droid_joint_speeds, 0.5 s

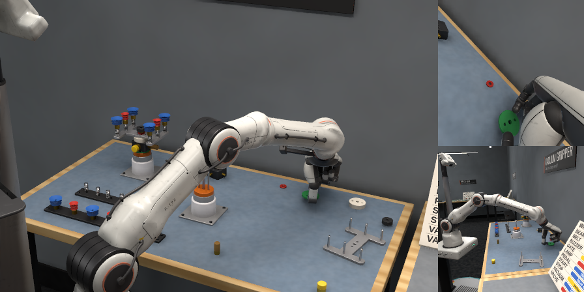R joints -1 51 58 18 54 -71, 850 112 15, 0 0 -100, 76 65 0, 26, tips 24 34 154, 23 100 156, 9 63 92, -15 60 82, -31 58 74. Torso joints 405. Camera -455 -955 917, 60 69 -41, 76 -65 1

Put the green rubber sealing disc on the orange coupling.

[0.00, -0.03, -0.03, -0.04, 0.05, 0.02, 0.92, 0.000, 0.000, 0.000, 0.000, 0.000, 0.000, 0.000, 0.000, 0.000, 0.000, 0.000, 0.000, 0.000, 0.000, 0.000, 0.000]
